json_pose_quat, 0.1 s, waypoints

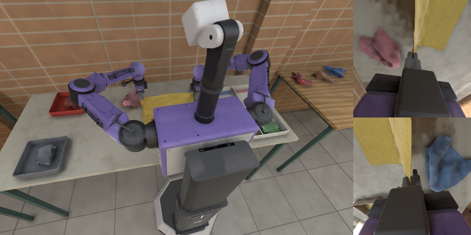R 522 -163 887, -1 0 -100, 100 -2 -1, 6. L 531 209 939, 0 1 -100, -100 3 0, 2. Base. Camera -283 189 1667, 63 -17 -76, -23 -97 3
{"right": {"position": [0.522, -0.163, 0.887], "rotation": [0.004, -0.715, -0.699, 0.003], "gripper": 0.006}, "left": {"position": [0.531, 0.209, 0.939], "rotation": [0.001, -0.698, 0.716, 0.003], "gripper": 0.002}, "base": [0.000, 0.000, 0.000]}

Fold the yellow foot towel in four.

{"right": {"position": [0.533, -0.163, 0.876], "rotation": [0.000, -0.714, -0.700, 0.003], "gripper": 0.004}, "left": {"position": [0.541, 0.208, 0.928], "rotation": [0.001, -0.697, 0.717, 0.000], "gripper": 0.000}, "base": [0.000, 0.000, 0.001]}
